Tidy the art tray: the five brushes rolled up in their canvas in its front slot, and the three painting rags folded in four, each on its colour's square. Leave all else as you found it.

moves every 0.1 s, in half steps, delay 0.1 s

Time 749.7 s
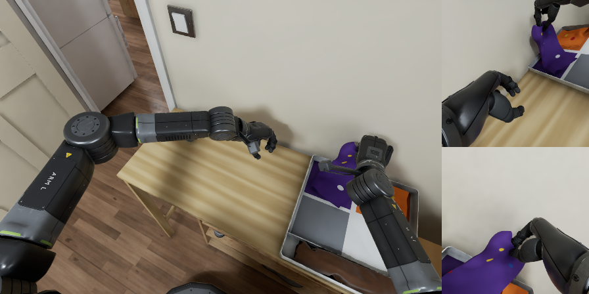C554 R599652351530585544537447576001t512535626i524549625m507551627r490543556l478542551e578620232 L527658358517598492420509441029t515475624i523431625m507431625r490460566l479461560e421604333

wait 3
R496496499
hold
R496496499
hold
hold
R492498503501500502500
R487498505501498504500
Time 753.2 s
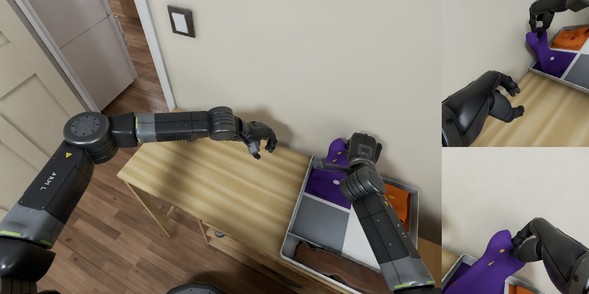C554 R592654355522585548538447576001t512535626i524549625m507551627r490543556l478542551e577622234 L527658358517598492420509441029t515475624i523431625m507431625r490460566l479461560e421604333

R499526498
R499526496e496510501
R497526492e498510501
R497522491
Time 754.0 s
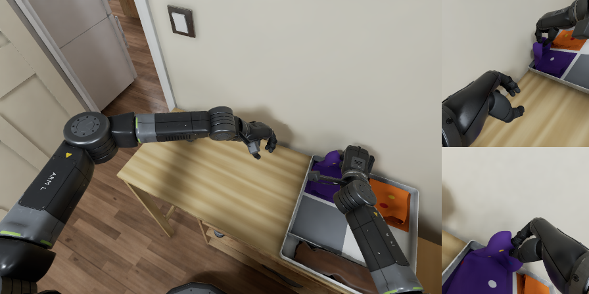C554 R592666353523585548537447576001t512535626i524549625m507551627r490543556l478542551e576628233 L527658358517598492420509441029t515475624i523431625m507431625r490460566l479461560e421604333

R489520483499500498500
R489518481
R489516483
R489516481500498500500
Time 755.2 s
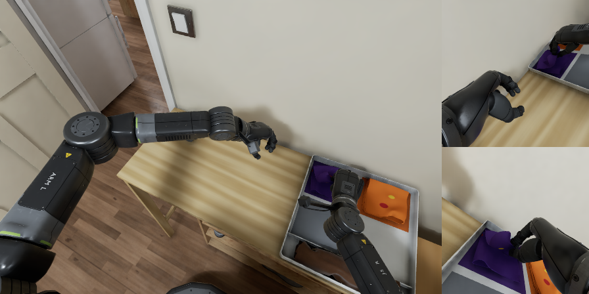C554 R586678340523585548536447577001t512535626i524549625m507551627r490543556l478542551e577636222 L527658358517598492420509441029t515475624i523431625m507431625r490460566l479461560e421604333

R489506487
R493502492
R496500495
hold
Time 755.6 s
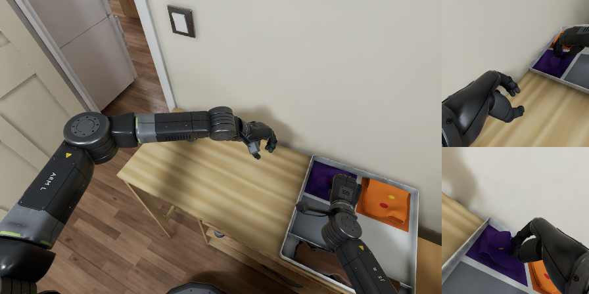C554 R584680338523585548536447576001t512535626i524549625m507551627r490543556l478542551e577637219 L527658358517598492420509441029t515475624i523431625m507431625r490460566l479461560e421604333

hold
R499488504
R504476511498500501500
R508464516
R510458522498500501500
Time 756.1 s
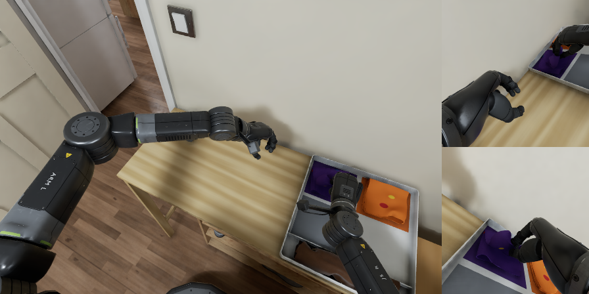C554 R585678339522585548537447577001t512535626i524549625m507551627r490543556l478542551e577636220 L527658358517598492420509441029t515475624i523431625m507431625r490460566l479461560e422604333

R510456522496500501500
R509454520
R506452511496502501500
R501452502494502502500e510462509
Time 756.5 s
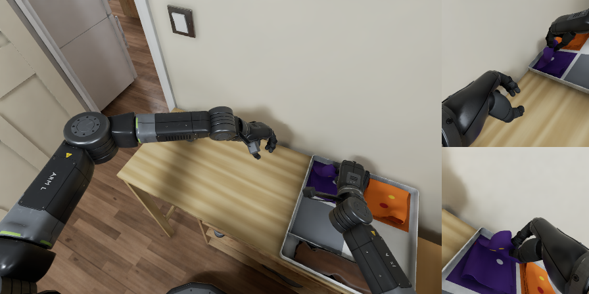C554 R588669343521586546537449578001t512535626i524549625m507551627r490543556l478542551e578630224 L527658358517598492420509441029t515475624i523431625m507431625r490460566l479461560e422604333

R496450495494500502500
R493450488494500502500
R490450484493500505500
R492452484493502505500
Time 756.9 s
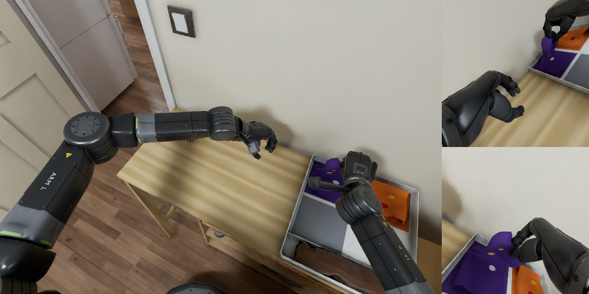C554 R588659343520588542538453580001t512535626i524549625m507551627r490543556l478542551e580623224 L527658358517598492420509441029t515475624i523431625m507431625r490460566l479461560e421604333

R491454486492502503500
R490452484492500503500
R489454481494500502500
R487456475494500502500
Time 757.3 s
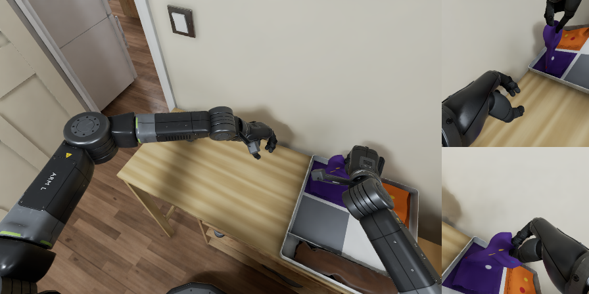C554 R586650339518591537540459582001t512535626i524549625m507551627r490543556l478542551e582617223 L527658358517598492420509441029t515475624i523431625m507431625r490460566l479461560e421604333

R483460472495500504500e508472487
R483462472495500504500
R483464470492500503500
R485462469492500503500
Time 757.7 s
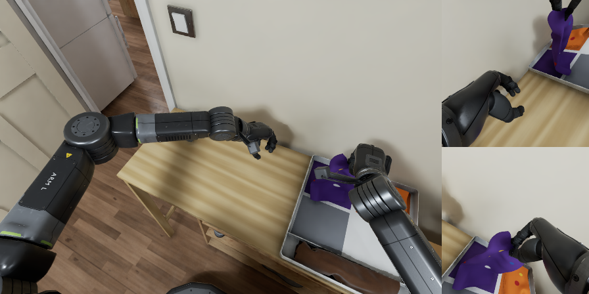C554 R583642333516593534541463583001t512535626i524549625m507551627r490543556l478542551e584611220 L527658357517598492420509441029t515475624i523431625m507431625r490460566l479461560e421604333

R483462470494500502500
R483466470494500502500
R480468469494500502500
R477470466493498505500
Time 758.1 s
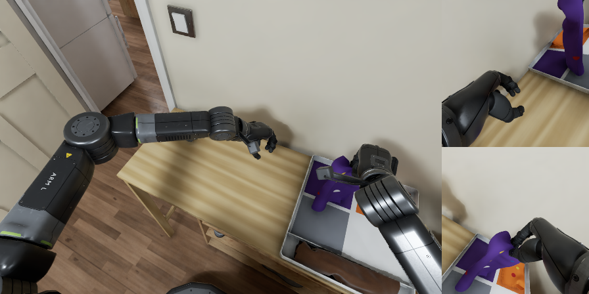C554 R580634327514594530542467585001t512535626i524549625m507551627r490543556l478542551e585608216 L527658358517598492420509441029t515475624i523431625m507431625r490460566l479461560e421604333

R476476462493498505500
R477484459492498503500
R480488463494498502500
R482488468494498502500
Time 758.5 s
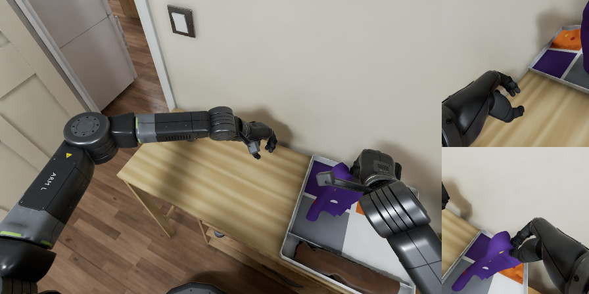C554 R576630319512596525542472587001t512535626i524549625m507551627r490543556l478542551e586605212 L527658358517598492420509441029t515475624i523431625m507431625r490460566l479461560e421604333

R485490476496498501500
R488492483496498501500
R492496490
R494496496
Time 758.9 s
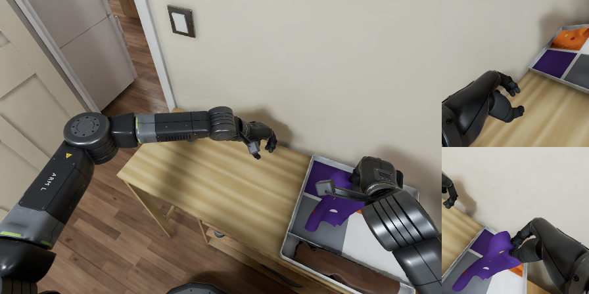C554 R573628313510597523541475588001t512535626i524549625m507551627r490543556l478542551e586604208 L527658358517598492420509441029t515475624i523431625m507431625r490460566l479461560e421604333

hold
hold
hold
hold
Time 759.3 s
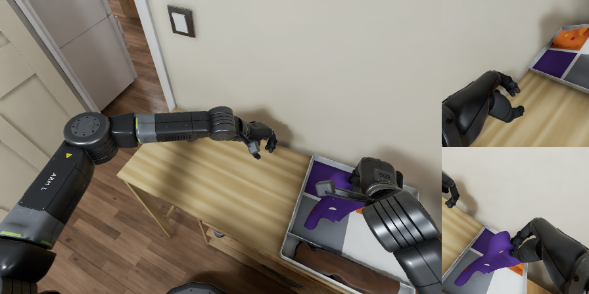C554 R573628313510597522541476588001t512535626i524549625m507551627r490543556l478542551e586604208 L527658358517598492420509441029t515475624i523431625m507431625r490460566l479461560e422604333

hold
hold
hold
R501506504
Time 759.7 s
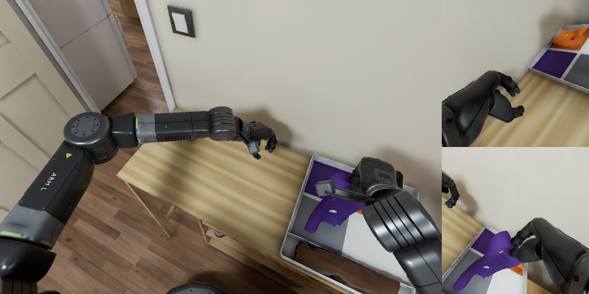C554 R573628313510597522541476588001t512535626i524549625m507551627r490543556l478542551e586604208 L527658358517598492420509441029t515475624i523431625m507431625r490460566l479461560e422604333

R505514509502500499500
R507522514e499504504
R508524516502500499500
R509524520503500497500
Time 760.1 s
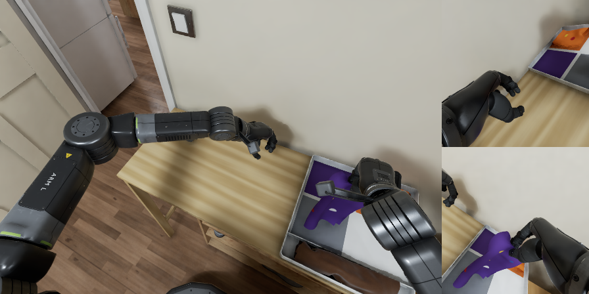C554 R574632315510597522541475588001t512535626i524549625m507551627r490543556l478542551e586605209 L527658358517598492420509441029t515475624i523431625m507431625r490460566l479461560e421604333

R507528521503500497500
R510526522504502499500
R510522522506502498500
R511520524506502498500
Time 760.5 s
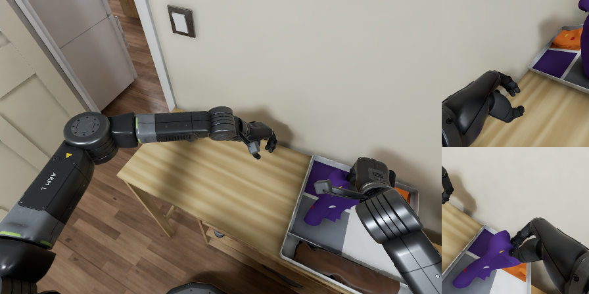C554 R577638319511596525541473587001t512535626i524549625m507551627r490543556l478542551e586608211 L527658358517598492420509441029t515475624i523431625m507431625r490460566l479461560e422604333

R512520528505500496500
R512520528505500496500
R510522528506502498500
R510520528506502498500
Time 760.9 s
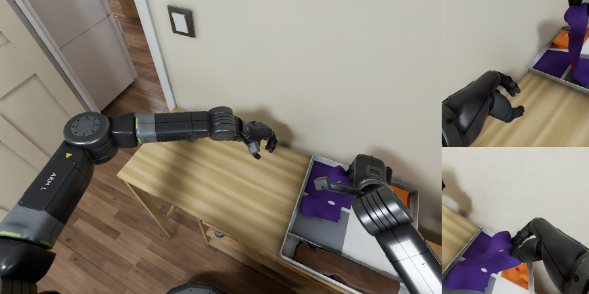C554 R580643325513595528540469586001t512535626i524549625m507551627r490543556l478542551e585611215 L527658358517598492420509441029t515475624i523431625m507431625r490460566l479461560e422604333

R511520526505502496500
R511520524505500496500
R513522523506500498500i498494498
R513522525508502497500e494510519
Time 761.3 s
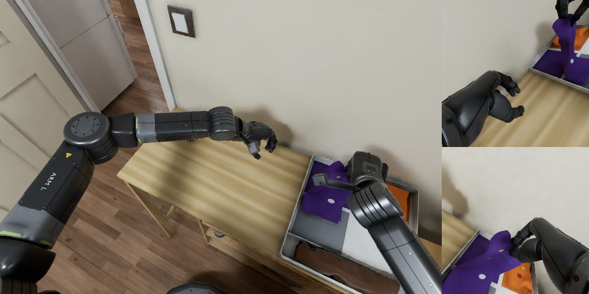C554 R583648332515594531541465585001t512535626i524550625m507551627r490543556l478542551e584614219 L527658358517598492420509441029t515475624i523431625m507431625r490460566l479461560e421604333

R511522526508502497500
R510520526505500496500
R509522524505500496500
R511522524507500495500
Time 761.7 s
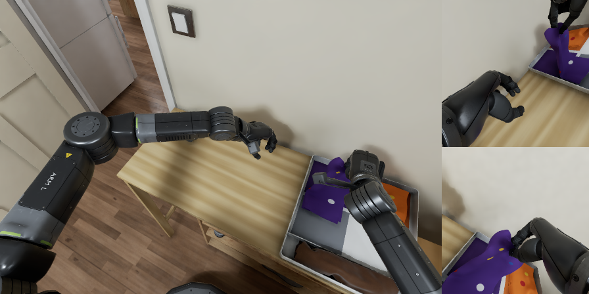C554 R586653338517592535540461583001t512535626i524551626m507551627r490543556l478542551e582617222 L527658358517598492420509441029t515475624i523431625m507431625r490460566l479461560e421604333

R510522526508500497500
R511524526506502498500
R511524524506502498500
R510524522507500495500
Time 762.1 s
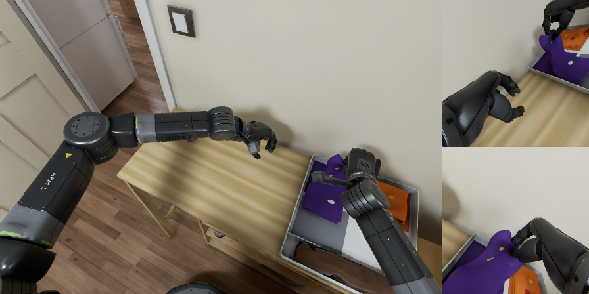C554 R589659344519590539540457581001t512535626i524551626m507551627r490543556l478542551e580621227 L527658358517598492420509441029t515475624i523431625m507431625r490460566l479461560e421604333

R508522523507500495500
R508522523507500495500
R509522524508500497500
R510522522506500498500
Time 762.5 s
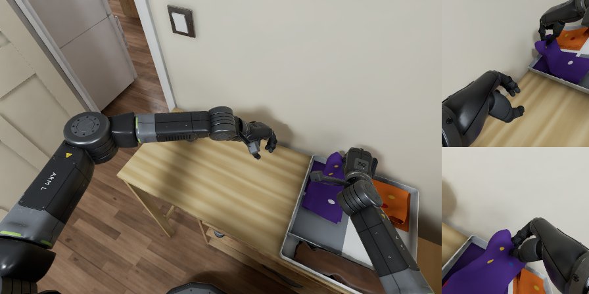C554 R592664349521588543539452579001t512535626i524551626m507551627r490543556l478542551e577625230 L527658358517598492420509441029t515475624i523431625m507431625r490460566l479461560e421604333

R509520520505500496500
R505512515
R503508508504500499500
R501502502
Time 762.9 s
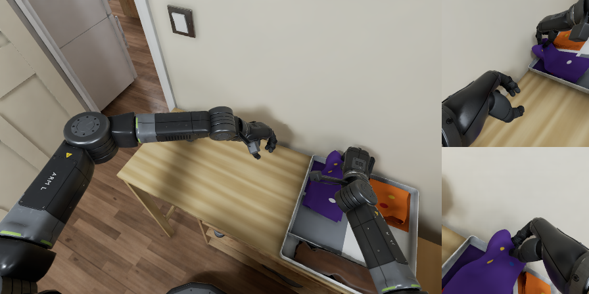C554 R594669354522586546538449577001t512535626i524551626m507551627r490543556l478542551e575629234 L527658358517598492420509441029t515475624i523431625m507431625r490460566l479461560e421604333

hold
hold
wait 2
R500496500
hold
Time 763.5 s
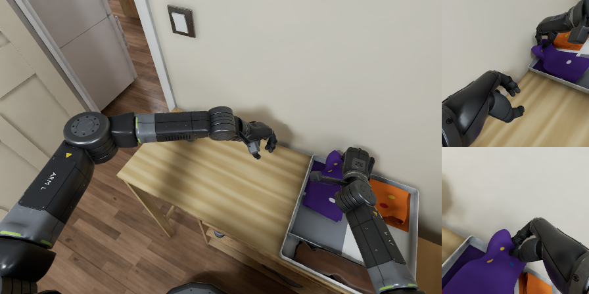C554 R594670354523586547538448577001t512535626i524551626m507551627r490543556l478542551e574630234 L527658358517598492420509441029t515475624i523431625m507431625r490460566l479461560e421604333

hold
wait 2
R493494492500502500500
R488492485
R482490481500502500500
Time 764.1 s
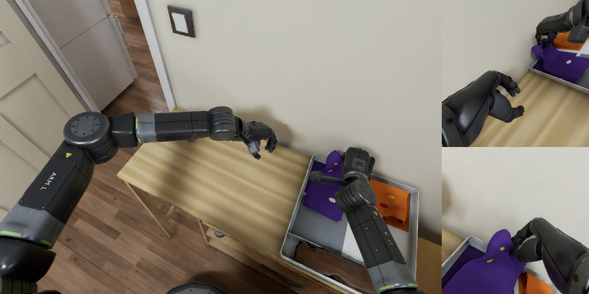C554 R594669354523586546538448577001t512535626i524551626m507551627r490543556l478542551e574630234 L527658358517598492420509441029t515475624i523431625m507431625r490460566l479461560e421604333

R481490477499502498500e509496484
R480490475499504498500
R481490477
R480494475
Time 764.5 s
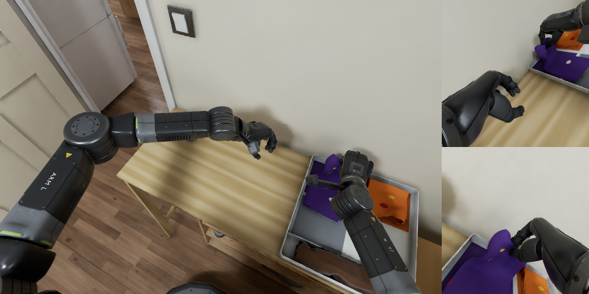C554 R591668349524585546539448576001t512535626i524551626m507551627r490543556l478542551e576630230 L527658357517598492420509441029t515475624i523431625m507431625r490460566l479461560e421604333

R480498475500502500500
R482502474
R485504476
R483504476500502500500
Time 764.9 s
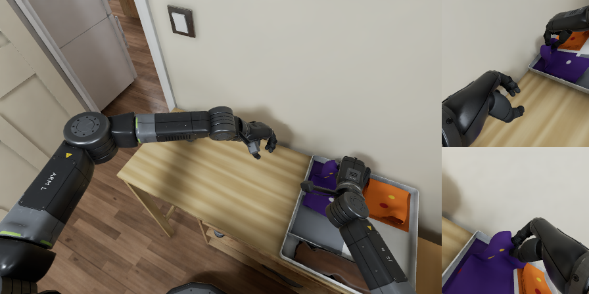C554 R588668344525586545541448575001t512535626i524551626m507551627r490543556l478542551e577631225 L527658358517598492420509441029t515475624i523431625m507431625r490460566l479461560e421604333

R482504474
R480504475
R481504477
R481508477
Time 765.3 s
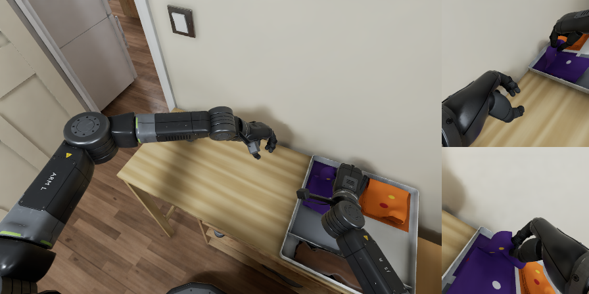C554 R584669339525585545541448575001t512535626i524551626m507551627r490543556l478542551e578632221 L527658358517598492420509441029t515475624i523431625m507431625r490460566l479461560e421604333

R483510476e503500486
R484512478
R484510480
R484512480
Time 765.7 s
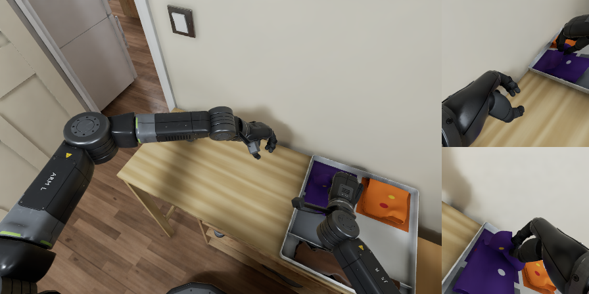C554 R581672334525585545541448575001t512535626i524551626m507551627r490543556l478542551e579633217 L527658358517598492420509441029t515475624i523431625m507431625r490460566l479461560e421604333

R484512480
R484514478
R486514478
R486514479
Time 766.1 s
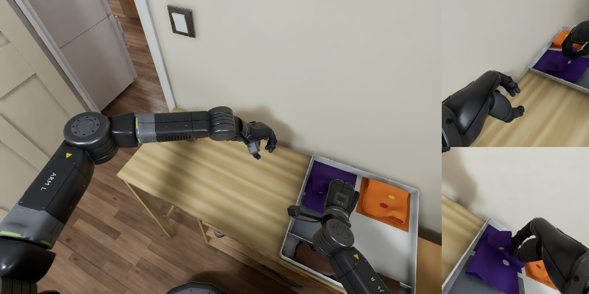C554 R578675329525586545541448575001t512535626i524551626m507551627r490543556l478542551e579635214 L527658358517598492420509441029t515475624i523431625m507431625r490460566l479461560e422604333

R486512484
R489508487
R493504492
R496502495
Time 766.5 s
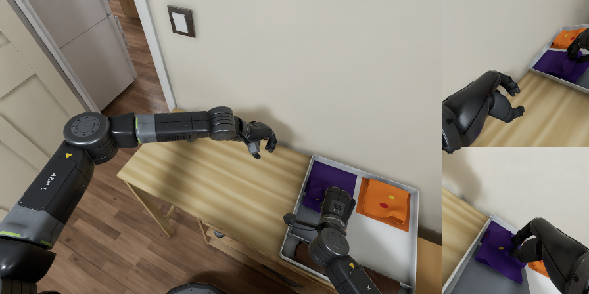C554 R576678326525586545541448575001t512535626i524551626m507551627r490543556l478542551e579637211 L527658358517598492420509441029t515475624i523431625m507431625r490460566l479461560e422604333

hold
hold
hold
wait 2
R502494506
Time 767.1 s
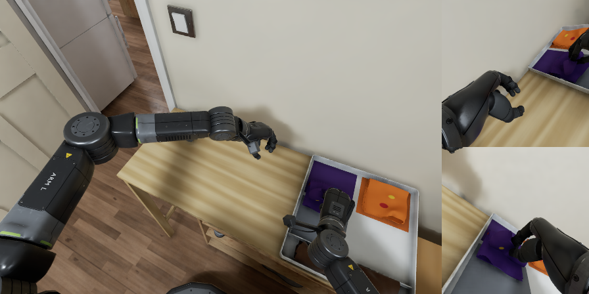C554 R576679325525586545541448575001t512535626i524551626m507551627r490543556l478542551e579637211 L527658358517598492420509441029t515475624i523431625m507431625r490460566l479461560e422604333

R507490512
R509488520
R513486523
R515484524
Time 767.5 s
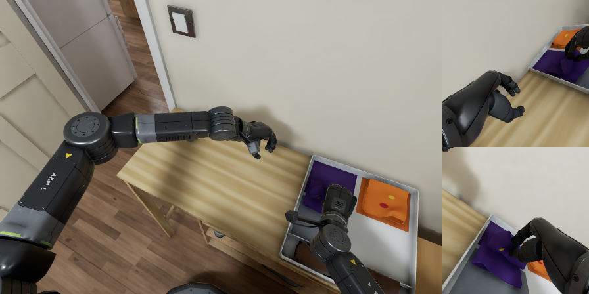C554 R578677329525586545541448575001t512535626i524551626m507551627r490543556l478542551e578637213 L527658358517598492420509441029t515475624i523431625m507431625r490460566l479461560e422604333

R515484524e500488523
R514486527501500502500
R514486527
R516488526500500500500
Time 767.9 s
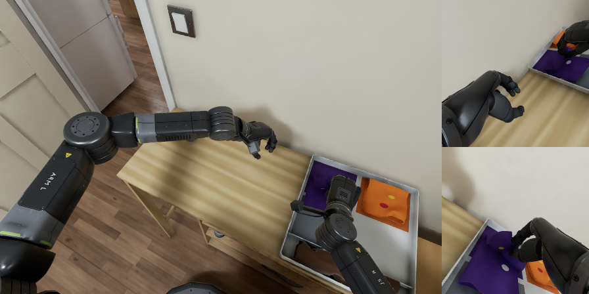C554 R581675334524586545542449575001t512535626i524551626m507551627r490543556l478542551e578635217 L527658358517598492420509441029t515475624i523431625m507431625r490460566l479461560e422604333

R517490528
R514490527
R514492527500498500500
R514492527
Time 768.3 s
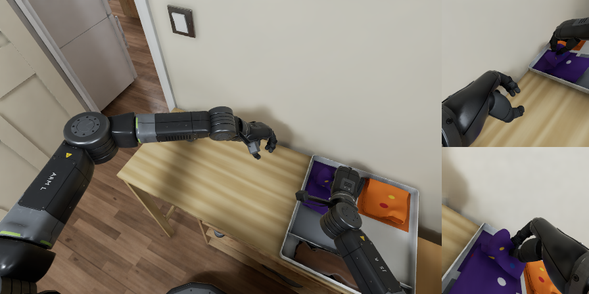C554 R585673341524586545541449575001t512535626i524551626m507551627r490543556l478542551e577634222 L527658358517598492420509441029t515475624i523431625m507431625r490460566l479461560e422604333

R514492527
R513494525
R514496527
R513498525
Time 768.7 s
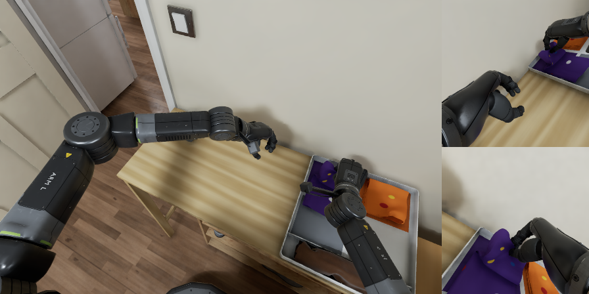C554 R589673347524586545541449576001t512535626i524551626m507551627r490543556l478542551e576633227 L527658358517598492420509441029t515475624i523431625m507431625r490460566l479461560e421604333

R513502525e491494529
R513502525
R513500523
R508500516
